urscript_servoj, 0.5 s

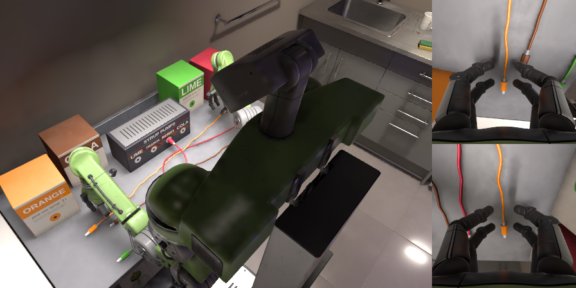R joints 28 29 36 44 127 138 95, 566 -463 59, 0 -2 -100, 100 7 0, 34, tips 18 -25 146, 18 25 147, -18 25 147, -18 -25 147. L joints 3 -14 67 64 108 161 113, 486 222 59, 0 1 -100, -99 -14 0, 34, tips 19 25 147, 18 -25 147, -18 -25 147, -18 25 146. Torso joints 702. Base. Camera -165 403 1025, 44 -52 -73, -73 -68 4
servoj([0.4948, 0.4976, 0.6254, 0.7707, 2.2118, 2.4061, 1.6598]) # right
rq_move(186) # right
set_thumb([0.018, -0.025, 0.146]) # right
set_index([0.018, 0.025, 0.147]) # right
set_middle([-0.018, 0.025, 0.147]) # right
set_ring([-0.018, -0.025, 0.147]) # right
servoj([0.0548, -0.2397, 1.1724, 1.1148, 1.8824, 2.8101, 1.9788]) # left
rq_move(187) # left
set_thumb([0.019, 0.025, 0.147]) # left
set_index([0.018, -0.025, 0.147]) # left
set_middle([-0.018, -0.025, 0.147]) # left
set_ring([-0.018, 0.025, 0.146]) # left
set_torso([0.702])
set_base([0.000, 0.000, 0.0000])

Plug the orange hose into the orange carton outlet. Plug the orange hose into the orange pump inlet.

servoj([0.5194, 0.5449, 0.5508, 0.7546, 2.2659, 2.3294, 1.6769]) # right
rq_move(202) # right
set_thumb([0.018, -0.021, 0.146]) # right
set_index([0.018, 0.018, 0.146]) # right
set_middle([-0.018, 0.018, 0.146]) # right
set_ring([-0.018, -0.018, 0.145]) # right
servoj([0.0862, -0.2594, 1.1630, 1.1111, 1.9651, 2.7026, 2.0230]) # left
rq_move(229) # left
set_thumb([0.019, 0.018, 0.145]) # left
set_index([0.018, -0.014, 0.143]) # left
set_middle([-0.018, -0.015, 0.144]) # left
set_ring([-0.018, 0.015, 0.144]) # left
set_torso([0.703])
